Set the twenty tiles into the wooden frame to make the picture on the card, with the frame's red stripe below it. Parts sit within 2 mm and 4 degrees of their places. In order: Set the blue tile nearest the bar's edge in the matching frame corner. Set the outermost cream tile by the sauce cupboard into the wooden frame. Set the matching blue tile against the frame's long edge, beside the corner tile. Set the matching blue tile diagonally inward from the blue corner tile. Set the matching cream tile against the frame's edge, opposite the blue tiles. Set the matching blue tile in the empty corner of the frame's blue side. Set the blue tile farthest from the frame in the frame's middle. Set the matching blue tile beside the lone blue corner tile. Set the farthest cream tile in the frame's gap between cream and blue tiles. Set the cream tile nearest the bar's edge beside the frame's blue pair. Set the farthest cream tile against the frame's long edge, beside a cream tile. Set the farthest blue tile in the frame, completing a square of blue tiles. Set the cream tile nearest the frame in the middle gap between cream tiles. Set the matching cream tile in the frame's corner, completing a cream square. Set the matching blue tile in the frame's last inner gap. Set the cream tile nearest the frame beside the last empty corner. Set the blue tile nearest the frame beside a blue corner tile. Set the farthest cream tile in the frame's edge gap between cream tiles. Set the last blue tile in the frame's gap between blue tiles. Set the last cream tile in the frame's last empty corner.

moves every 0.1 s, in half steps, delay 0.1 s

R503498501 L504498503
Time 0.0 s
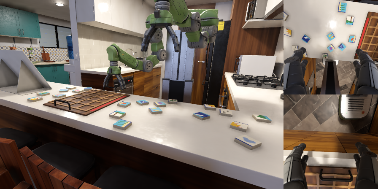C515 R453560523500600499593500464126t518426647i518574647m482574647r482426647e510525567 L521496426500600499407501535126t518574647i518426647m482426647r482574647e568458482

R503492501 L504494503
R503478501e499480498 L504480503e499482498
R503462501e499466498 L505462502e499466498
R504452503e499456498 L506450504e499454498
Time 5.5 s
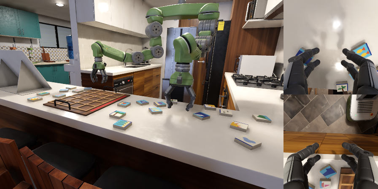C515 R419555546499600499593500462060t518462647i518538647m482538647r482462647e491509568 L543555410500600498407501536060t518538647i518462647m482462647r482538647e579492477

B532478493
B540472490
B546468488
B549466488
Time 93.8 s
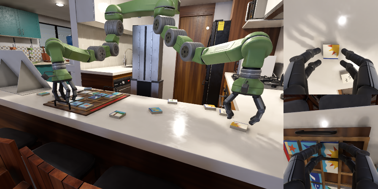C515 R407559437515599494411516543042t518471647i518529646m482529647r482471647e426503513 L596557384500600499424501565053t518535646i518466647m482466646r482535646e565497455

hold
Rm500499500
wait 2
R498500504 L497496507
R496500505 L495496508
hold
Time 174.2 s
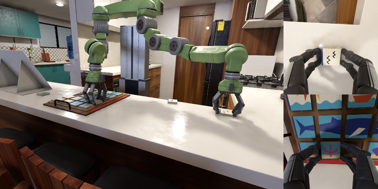C515 R444560437499600494543506590049t519467647i518532646m482532646r482467646e431499517 L600563416500600501591500459051t518533647i518466647m482466647r482534646e553490478

R500498504t500499500i500502500m500502500 L498496504t500499500i500502500m500501500r500499500
R500492504 L498488504t500493498i500511498m500510498r500490498
R498484504i500502500m500502500 L498476504t500487497i500520495m500519495r500482496
R490474506500504500500i500501500m500501500 L493460507t500483495i500525492m500525492r500476493
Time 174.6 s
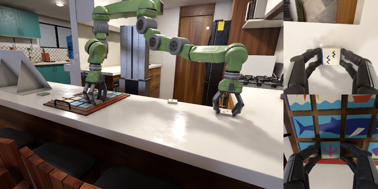C515 R444559437499600494543506590052t519466647i518534646m482534646r482466647e431499517 L600562416500600501591501459048t518532646i518468647m482468646r482532646e553489478

R477468512500510500500 L485450509i500524493m500524494
R455474523502520496500 L467460515m500523494
R437486531504528495500 L449480520
R426496536507534496500r500499500 L426494524
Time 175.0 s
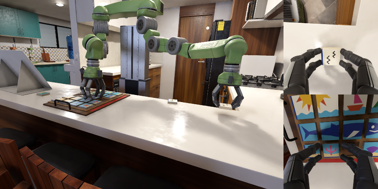C515 R438554440500600494552505585053t519466647i518534646m482534646r482466647e427500520 L596555418500600500591500459046t518531646i518469646m482469646r482531646e548492482

R423498535508536498500 L411496526
R423500535506538499500 L399498531
R424500537503538498500 L397500535
R425500539502536499500 L394500534
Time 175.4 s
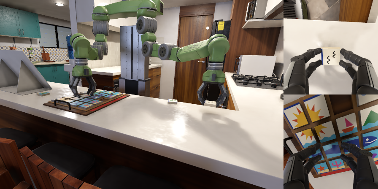C515 R422554447501600498572501569053t519466647i518534646m482534646r482465647e420503525 L578554423501600500591499459046t518531646i518469646m482469646r482531646e535501491

R424498537500536500500 L393500532
R421498536501536502500 L390500532
R421498536501538502500 L390500532
R421498539501538502500 L390500532
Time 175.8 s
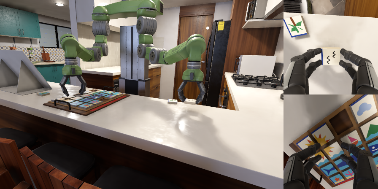C515 R407554454501600498588500548053t519466647i518534646m482534646r482465647e413506531 L556554429501600500591499459046t518531646i518469646m482469646r482531646e523506501

R419498540502536499500 L390500532
R421498539502536499500 L390500532
R421498539500538500500 L391500536
R422498538501538502500 L392500538502502503500
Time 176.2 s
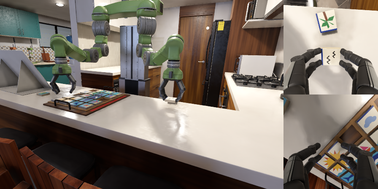C515 R390554461501600499597500523053t519466647i518534646m482534646r482465647e407508536 L534554435501600500591499459046t518531646i518469646m482469646r482531646e514510510

R424500537501536502500 L393500540
R423502535501536502500 L391500536
R423502535500538500500 L390500534
R423498535500538500500 L390498532
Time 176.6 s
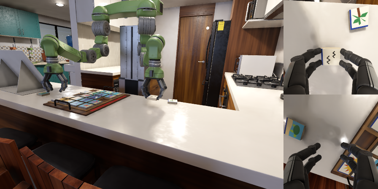C515 R374554468500600499600500497053t519466647i518534646m482534646r482465647e402509539 L512554442500600501591500458046t518531646i518469646m482469646r482531646e508512518

R424498537500536500500 L392498531
R424500537501536502500e471492511 L393500532
R426502536501536502500 L392502533
R439502530501530502500 L393504532
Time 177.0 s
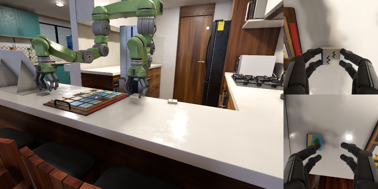C515 R358554475500600499595500470053t519466647i518534646m482534646r482465647e396508541 L489554448500600501591500458046t518531646i518469646m482469646r482531646e505513521

R454506524498522501500 L394504530
R472504515498514501500 L393502528
R489504509 L391498529
L393498532
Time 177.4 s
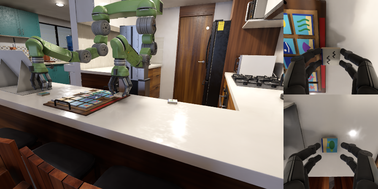C515 R349556479500600498590499457053t519466647i518534646m482534646r482465647e393509542 L467554454500600501591500458046t518531646i518469646m482469646r482531646e499515520

L394500534
L394500534
R501498502 L392500533
L390498532500502500500
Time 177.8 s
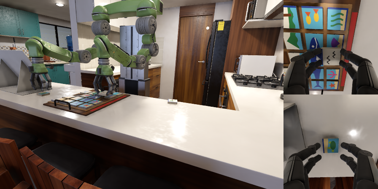C515 R349556479499600498590500457053t519466647i518534646m482534646r482465647e393509542 L445554460500600501591500458046t518531646i518469646m482469646r482531646e491516517

L392498531498502501500
L394498530495502499500
L396498529493500497500
L406498530491500496500
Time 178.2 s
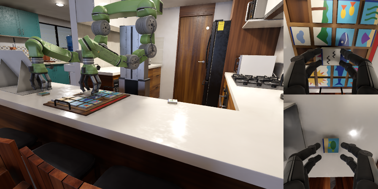C515 R349556479499600498590500457053t519466647i518534646m482534646r482465647e393509542 L423555466502600499590497457046t518531646i518469646m482469646r482531646e478514514

L421498527491500496500
L444500520491500496500
L465498512493500497500
L485500507
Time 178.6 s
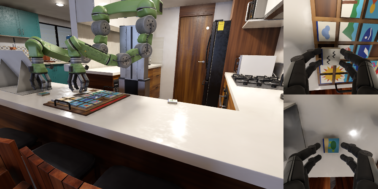C515 R349556480499600498590500457053t519466647i518534646m482534646r482465647e393509542 L408555471507600493590491458046t518531646i518469646m482469646r482531646e468513514

hold
hold
hold
hold
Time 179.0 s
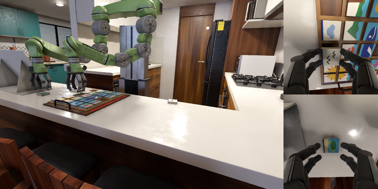C515 R349556479499600498590500457053t519466647i518534646m482534646r482465647e393509542 L407555471507599492590491458046t518531646i518469646m482469646r482531646e468513514

hold
hold
hold
R504498500 L506498499
R506496499 L508498498
